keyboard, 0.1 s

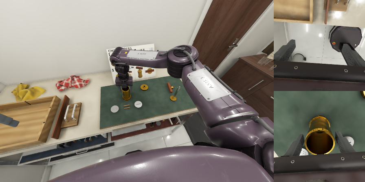R -82 529 434, 0 100 1, 100 0 3, 73. L -519 343 107, 0 100 0, 98 0 21, 110. Base. Head -12 51. Camera 635, 0 78 63, 100 0 0

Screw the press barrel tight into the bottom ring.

R> q2
